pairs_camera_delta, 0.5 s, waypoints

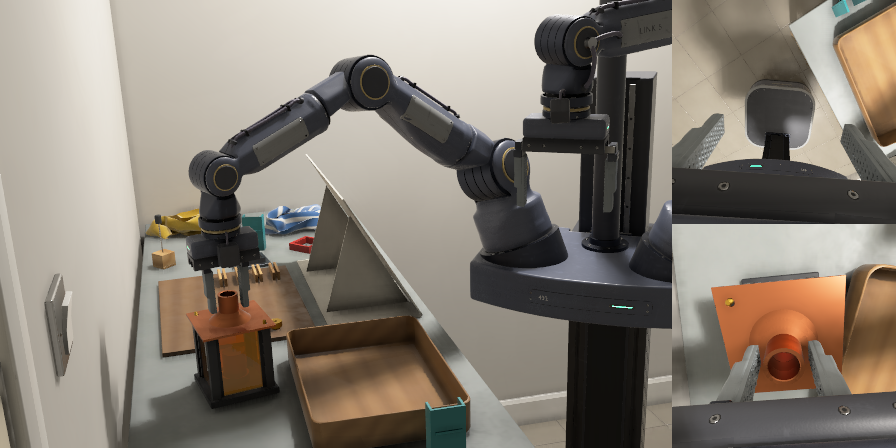R -181 131 1437, 6 95 30, 92 -17 35, 45. L 326 -35 1220, 6 95 30, -91 -7 42, 110. Base. Camera 700, -6 -95 -30

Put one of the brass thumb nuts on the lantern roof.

R: position x=-3 y=-34 z=-7 rotation rx=+0.1 ry=+0.5 rz=+0.0 grip=+7 | L: position x=+0 y=+0 z=+0 rotation rx=-0.1 ry=+0.0 rz=+0.0 | base forward=+0 left=+0 turn_left=+0.0
